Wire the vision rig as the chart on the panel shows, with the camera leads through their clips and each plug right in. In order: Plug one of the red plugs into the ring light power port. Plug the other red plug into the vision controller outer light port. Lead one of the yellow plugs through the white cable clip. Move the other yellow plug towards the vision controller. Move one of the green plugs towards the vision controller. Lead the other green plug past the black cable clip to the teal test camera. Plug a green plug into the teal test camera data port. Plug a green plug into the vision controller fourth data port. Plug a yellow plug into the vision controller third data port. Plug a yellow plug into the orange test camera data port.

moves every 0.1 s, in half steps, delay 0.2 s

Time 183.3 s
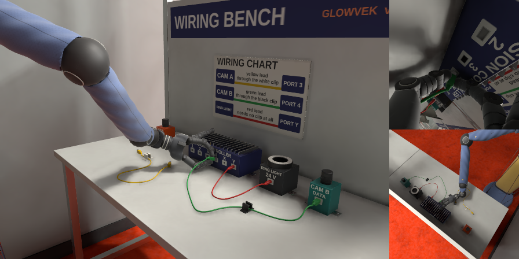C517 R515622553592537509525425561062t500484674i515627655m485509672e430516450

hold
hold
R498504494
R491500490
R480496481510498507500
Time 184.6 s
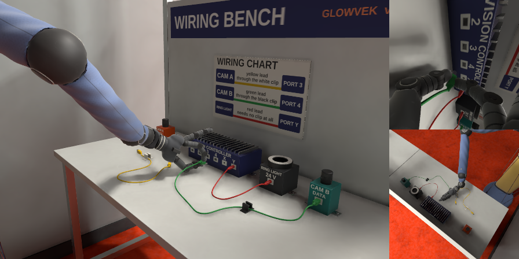C517 R504621544576551540551415512061t500485674i515627655m485509672e421508416

R456504463558496562500e479470442
R461504466548496559500
R466508470538496551500
R475514480525498536500
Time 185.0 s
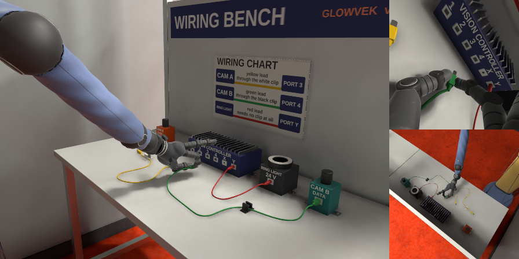C517 R495622537552556565582446481061t500485674i515627655m485509672e416502402

R486514489514498521500
R493512496507498510500
R498508499
hold
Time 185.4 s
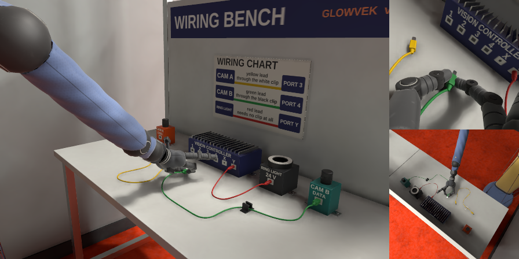C517 R491626533538555574592471474061t500485674i515627655m485509672e415503400

R496498501
hold
hold
Rt500487500m500510502
Rt500486499m500514502
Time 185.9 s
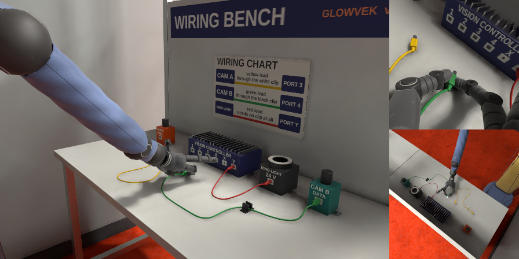C517 R491627533537555575592472475061t500485674i515627655m485509672e415503401

Rt500487499m500514503
Rt500492500m500507503
Rt500499502m500497502
Rt500502503m500493502
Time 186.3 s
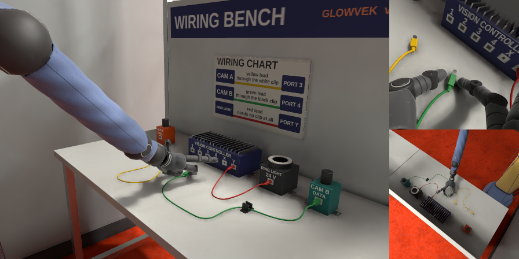C517 R491627533537555575592472475081t500471673i515627655m485521674e415503401

Rt500506504
Rt500508504m500496501
Rt500508502
hold
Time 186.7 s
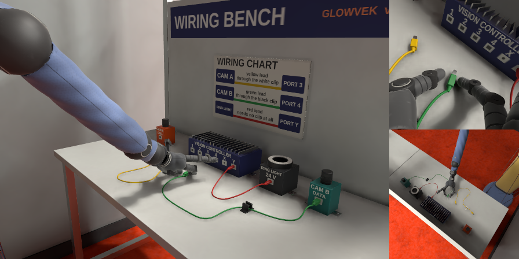C517 R491627533537555575593472475075t500474677i515627655m485516677e415503401

Rt500500497
Rt500492496
Rt500491497m500500501
Rt500494500
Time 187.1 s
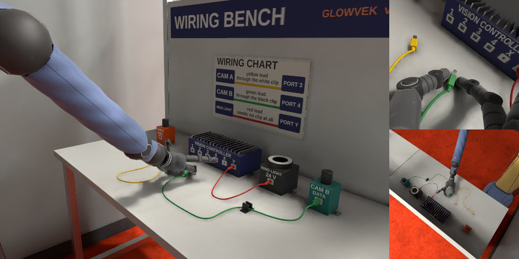C517 R491627533537555575592472475069t500479677i515627655m485515677e415503401

Rt500498502
Rt500499503
Rt500500503
Rt500499503
Rt500499502
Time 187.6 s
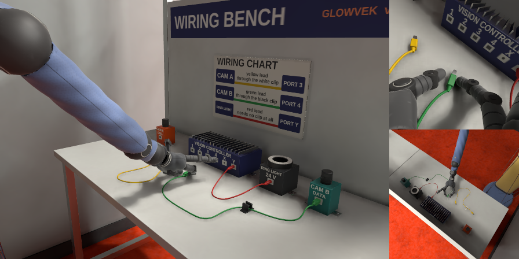C517 R491626533537555575593472475076t500473677i515627655m485515678e415503401

Rt500498500
Rt500497498
Rt500496497
Rt500495496
hold
Rt500497499
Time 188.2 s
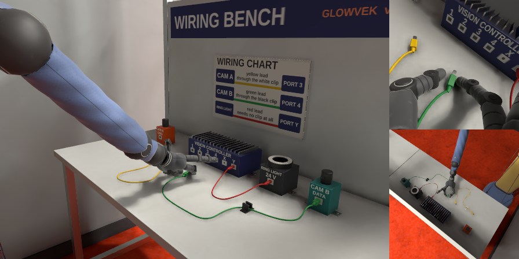C517 R491627533537555575593472475077t500472675i515627655m485515678e415503401

R495492497499496498500t500501502
R491474482499470498500t500503504
R486454465498446501500t500503503
R490460467499458502500
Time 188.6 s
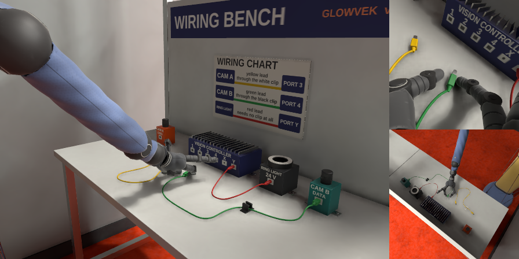C517 R490626533535555576593471478079t500470675i515627655m485515678e415502400

R494482487501482502500
hold
hold
hold
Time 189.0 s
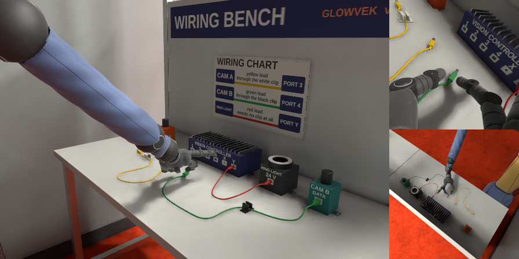C517 R488621528516555582596471501077t500472677i515627655m485515678e415497398

hold
R498494499
hold
hold
hold
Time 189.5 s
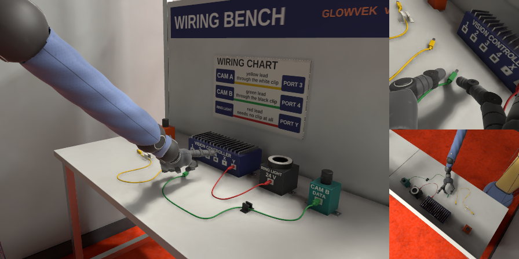C517 R488620528515555582596472501077t500472677i515627655m485515678e415497398

R504506515500504500500e508512519
R510516528500508500500e511524530
R508522527502508499500e508528529
R501522512
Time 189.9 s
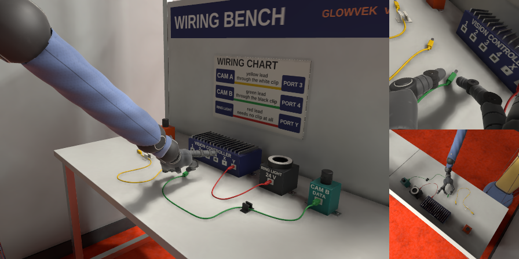C517 R490622531517555582596472499077t500472677i515627655m485515678e417499401

R499516502
R498510501
hold
hold
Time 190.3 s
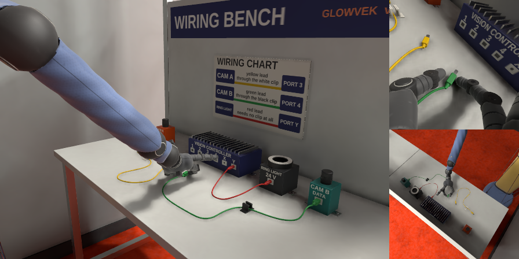C517 R491627533519554582596472496076t500473677i515627655m485515678e417502403

hold
Rt500503500m500483492
Rt500509500
Rt500514499m500486492
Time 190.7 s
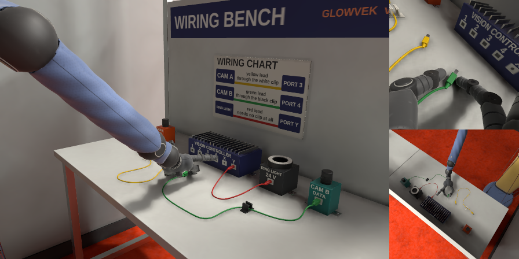C517 R491627533519554582596472496074t500474677i515627655m485512677e417502403

Rt500513499m500485491
Rt500512498m500483490
Rt500510496m500482490
Rt500508494
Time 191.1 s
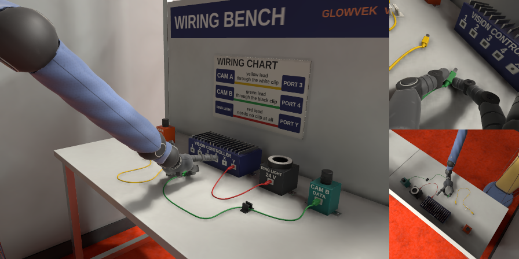C517 R491627533519554582596472496065t500479678i515627655m485506673e417502403

Rt500505494
R496500499t500503495
Rt500504495
Rt500506497
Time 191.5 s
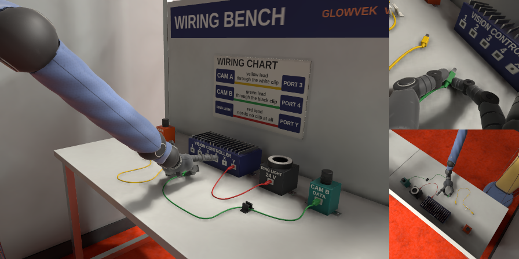C517 R491627533519554582596472496066t500477675i515627655m485503672e417502404

hold
hold
R496498499
hold
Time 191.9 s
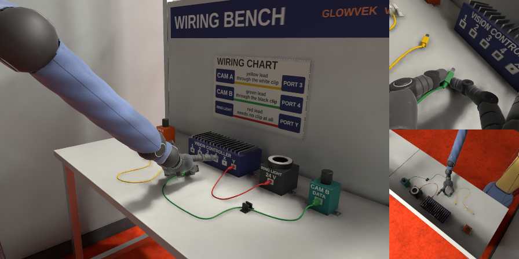C517 R491627533519554582596472496067t500475675i515627655m485502671e417502404

hold
Rt500505503m500489492
Rt500509504
Rt500508504
Rt500513500
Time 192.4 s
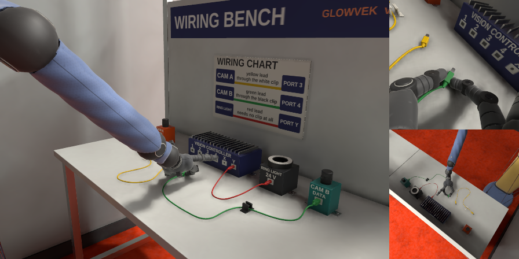C517 R491627533519554582596472496067t500475678i515627655m485502671e417502403

R496500501t500514496
Rt500512493
hold
hold
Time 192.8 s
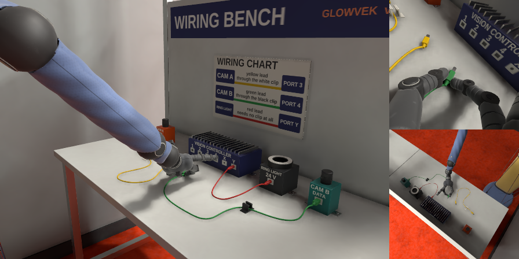C517 R491626532519554582596472496065t500478680i515627655m485504671e417502403

hold
hold
R496496499
R496492501
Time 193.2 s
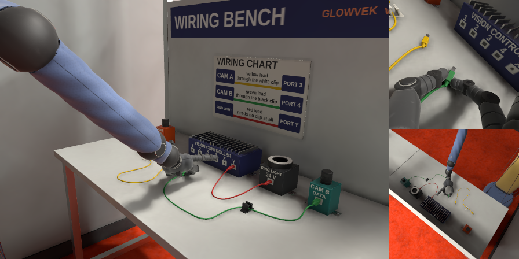C517 R491627533519554582596472496065t500477678i515627655m485503670e417502403

R498484501497502497500
R501476502495504489500
R502470508487508477500
R504468513479512464500
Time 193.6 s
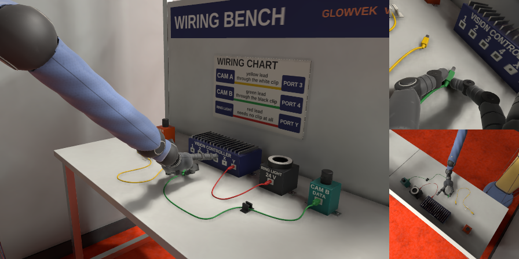C517 R491624532522555580595468496065t500477678i515627655m485503670e417500402

R507472517471516452500
R509480518463520446500
R510484520457522446500e513518532
R512484519453522445500e518530547
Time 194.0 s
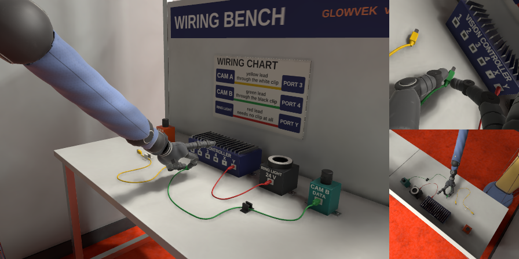C517 R494619535549558565579439496065t500477678i515627655m485503670e417499401

R516486525449520446500e524542568
R521492529443518446500e526558590
R529496535437512448500e530560610
R535502540434508451500e534554632
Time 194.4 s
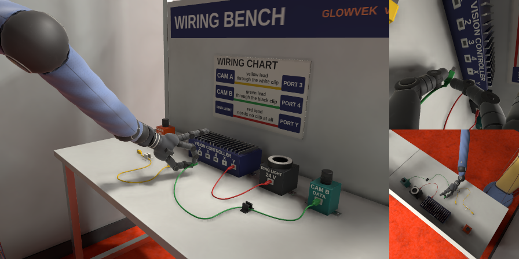C517 R499617539578552536550415516065t500477678i515627655m485503670e421506414

R539502541440506457500e533540636
R534502538451504468500e526528619
R527502528467504478500e518516591
R516500518484502488500
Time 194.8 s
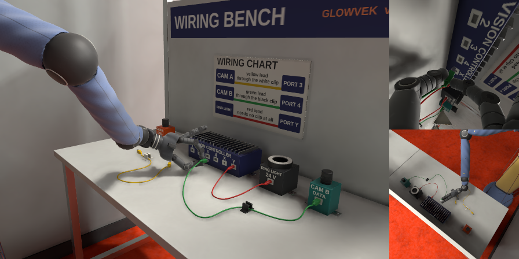C517 R508618546592538514526418551065t500477678i515627655m485503670e428514439

R510496512494502493500
hold
hold
hold
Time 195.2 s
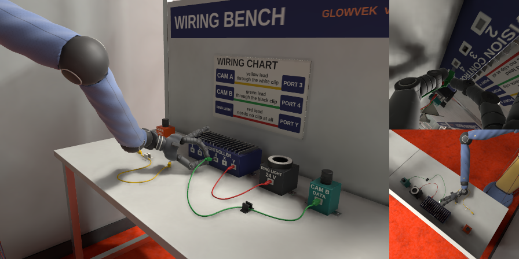C517 R510619549594533510522421557065t500477678i515627655m485503670e430515447

hold
hold
R501500504
R507504508502500499500
R507504510
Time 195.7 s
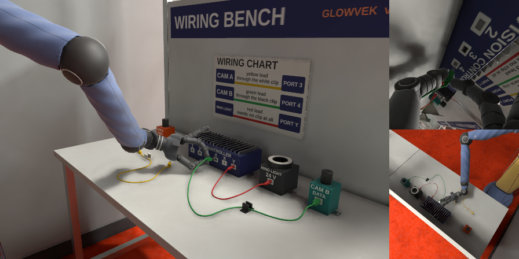C517 R511619550594533510522421557065t500477678i515627655m485503670e430515447

R506502507501498498500
R501498504
R499496502
hold
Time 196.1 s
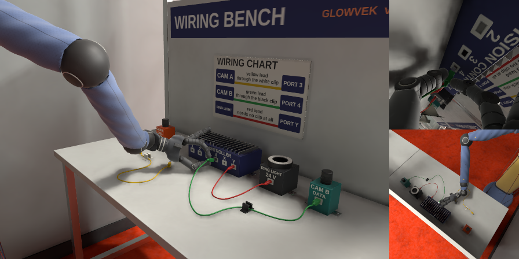C517 R513620551594532511521420556065t500477678i515627655m485503670e429516449

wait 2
R498496501
R501496502
R501494502
R501494502
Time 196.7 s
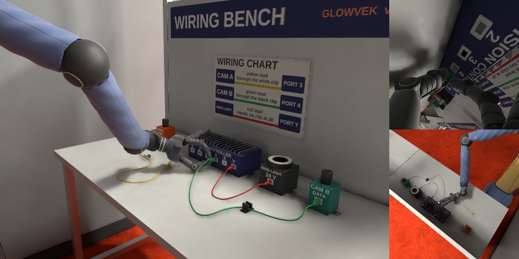C517 R513620551594532511521420556065t500477678i515627655m485503670e429517449

R502496501
R503496503
R503498503
R503498503
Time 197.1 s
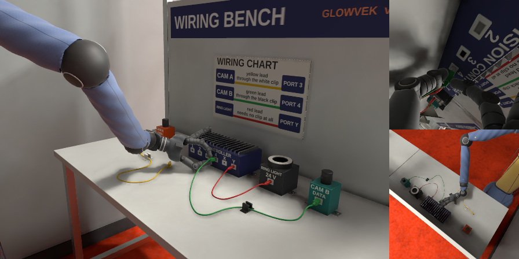C517 R514620552594532511520420556066t500477678i515627655m485503670e429517449

hold
R503496503t500502498
Rt500503497
Rt500505495
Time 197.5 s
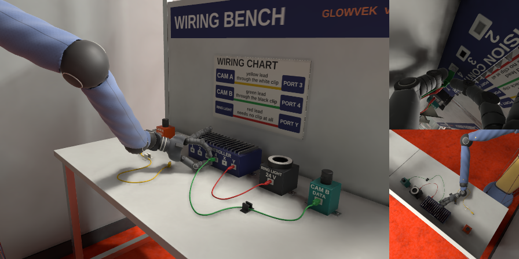C517 R514620552594532511521420556066t500476678i515627655m485502669e429517449

Rt500511494
Rt500515494
Rt500519494
hold
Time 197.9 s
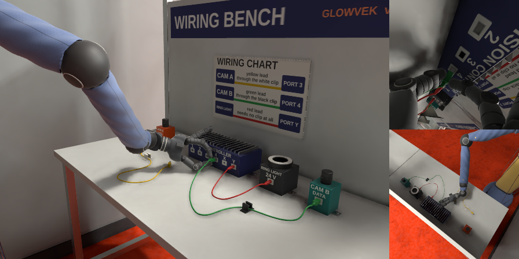C517 R515620552594532511520420556068t500474676i515627655m485501669e429517450

hold
hold
R501498502499500502500
R501502504495500506500
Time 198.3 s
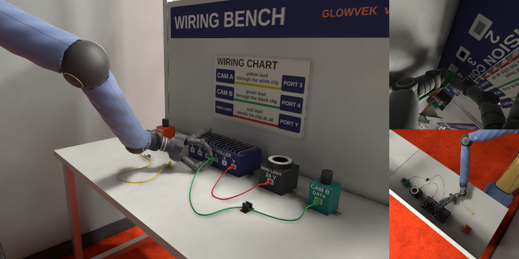C517 R514620552594532511520420557066t500477676i515627655m485503670e429517449

R501504504495500506500
R501504504495500506500
R503502503497500505500t500500502
hold
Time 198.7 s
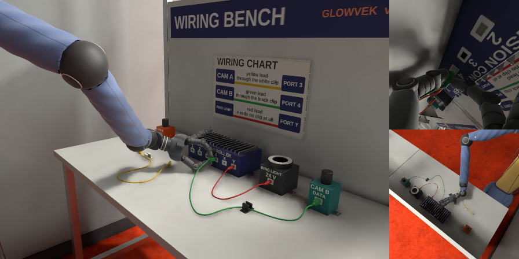C517 R515621552593535510523422559065t500479675i515627655m485505671e429518448

Rt500500503
Rt500506500
Rt500512497
Rt500517492
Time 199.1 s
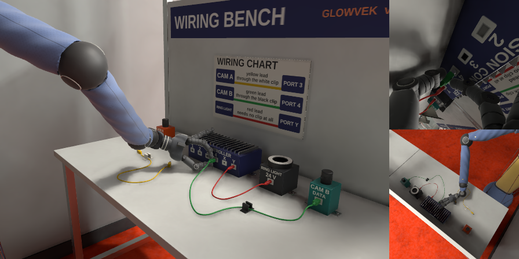C517 R515621552593536509524423559070t500472679i515627655m485502669e429518448

hold
Rt500503498
Rt500504498
Rt500506497
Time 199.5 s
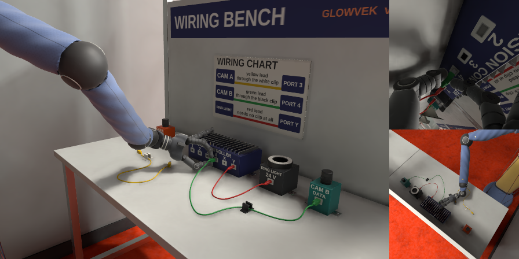C517 R515621552593536510524423559067t500476677i515627655m485504670e429518448

Rt500511496
Rt500514495
R497502503t500517494
R497502505
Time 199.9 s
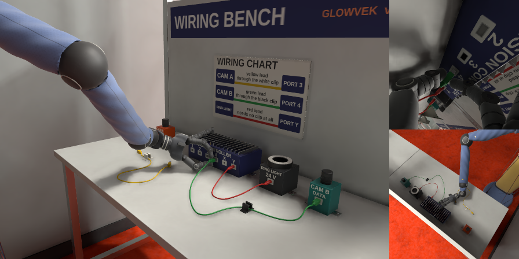C517 R515621552593536510524423559068t500474677i515627655m485502669e429518448

R500504506
R500504506
hold
hold
